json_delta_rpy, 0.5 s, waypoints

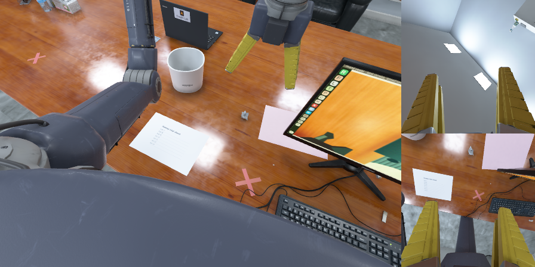R 447 0 419, 0 0 -100, -7 -100 0, 110. L 480 569 626, -63 74 24, -70 -40 -59, 110. Camera 84 22 718, 48 17 -86, 33 -94 0

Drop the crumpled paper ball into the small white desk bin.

{"right": {"position": {"x": 0.0, "y": 0.0, "z": 0.1}}, "left": {"position": {"x": 47.6, "y": -82.6, "z": 42.6}, "rotation": {"roll": 32.7, "pitch": 13.9, "yaw": -2.3}}}
